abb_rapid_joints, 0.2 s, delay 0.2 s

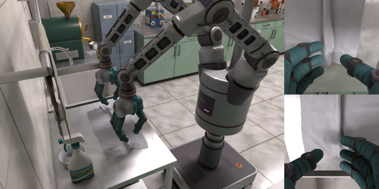R joints -7 48 -24 90 -5 42 -6, 735 -314 949, -1 -1 -100, 100 -1 -1, 41, tips 0 -36 232, 37 34 235, 0 34 234, -37 34 234. L joints -9 53 1 89 -30 46 31, 742 65 948, 0 0 -100, -100 1 0, 42, tips 0 36 231, 37 -34 234, 0 -33 234, -37 -33 235. Torso joints 176. Camera 1034 857 1695, -36 -78 -52, -91 42 0
T_ROB_R: MoveAbsJ [-6.6,47.5,-23.6,90.2,-4.6,41.7,-5.6], vmax, fine, tool0;
T_ROB_R: g_MoveTo 41.5;
T_ROB_R: Set_thumb [0.0,-36.2,231.9];
T_ROB_R: Set_index [36.8,33.5,234.6];
T_ROB_R: Set_middle [0.0,33.6,234.5];
T_ROB_R: Set_ring [-36.8,34.3,234.2];
T_ROB_L: MoveAbsJ [-8.6,52.6,1.3,88.8,-29.9,46.0,31.3], vmax, fine, tool0;
T_ROB_L: g_MoveTo 41.6;
T_ROB_L: Set_thumb [0.0,36.5,231.4];
T_ROB_L: Set_index [36.8,-33.6,234.4];
T_ROB_L: Set_middle [0.0,-33.4,234.5];
T_ROB_L: Set_ring [-36.8,-33.4,234.6];
Set_torso [176.4];

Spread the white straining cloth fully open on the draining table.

T_ROB_R: MoveAbsJ [-6.3,46.7,-24.0,99.1,-5.2,33.3,-5.5], vmax, fine, tool0;
T_ROB_R: g_MoveTo 29.9;
T_ROB_R: Set_thumb [0.0,-31.2,231.9];
T_ROB_R: Set_index [36.9,28.5,234.6];
T_ROB_R: Set_middle [0.0,27.3,234.5];
T_ROB_R: Set_ring [-36.9,29.2,234.2];
T_ROB_L: MoveAbsJ [-9.4,51.9,-0.4,97.7,-33.0,38.1,36.1], vmax, fine, tool0;
T_ROB_L: g_MoveTo 32.0;
T_ROB_L: Set_thumb [0.0,31.6,231.4];
T_ROB_L: Set_index [36.9,-27.6,234.3];
T_ROB_L: Set_middle [0.0,-28.4,234.5];
T_ROB_L: Set_ring [-36.9,-28.4,234.6];
Set_torso [177.3];
